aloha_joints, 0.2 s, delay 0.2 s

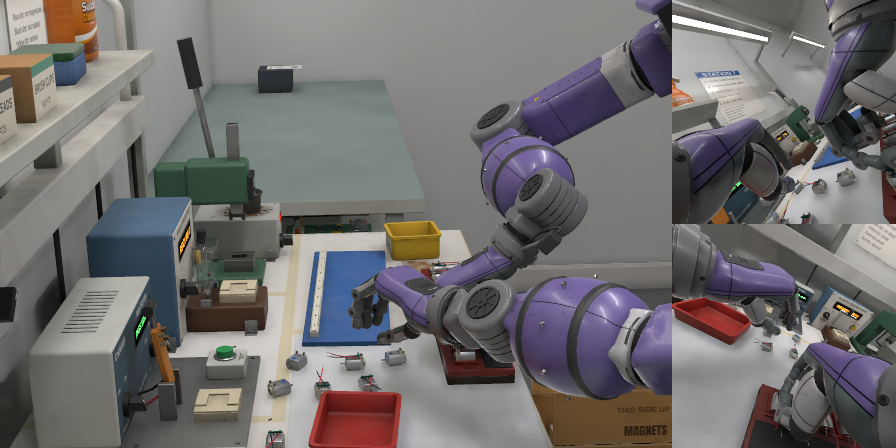R joints 86 25 -97 122 15 -93 108, 411 14 36, 5 13 -99, 99 -12 4, 0, tips 17 39 106, 19 51 108, 6 44 68, -10 41 61. L joints 55 51 -58 108 0 -2 46, 512 56 84, 48 -48 -73, -47 57 -68, 10, tips 15 -34 124, 21 -59 126, 4 -59 125, -12 -60 122. Torso joints 404. Base. Camera 492 1248 570, 6 -96 -28, -100 -5 -3
[0.955, 0.885, -1.004, 1.891, 0.005, -0.043, 0.807, 0.10, 0.015, -0.034, 0.124, 0.021, -0.059, 0.126, 0.004, -0.059, 0.125, -0.012, -0.060, 0.122, 1.502, 0.445, -1.691, 2.136, 0.259, -1.628, 1.882, 0.00, 0.017, 0.039, 0.106, 0.019, 0.051, 0.108, 0.006, 0.044, 0.068, -0.010, 0.041, 0.061, 0.404, 0.000, 0.000, 0.000]

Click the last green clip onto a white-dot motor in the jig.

[0.956, 0.885, -1.005, 1.891, 0.005, -0.043, 0.808, 0.11, 0.015, -0.034, 0.124, 0.021, -0.059, 0.126, 0.004, -0.059, 0.125, -0.013, -0.060, 0.122, 1.501, 0.447, -1.693, 2.135, 0.257, -1.626, 1.882, 0.00, 0.018, 0.041, 0.105, 0.019, 0.049, 0.107, 0.006, 0.044, 0.068, -0.010, 0.041, 0.061, 0.404, 0.000, 0.000, 0.000]
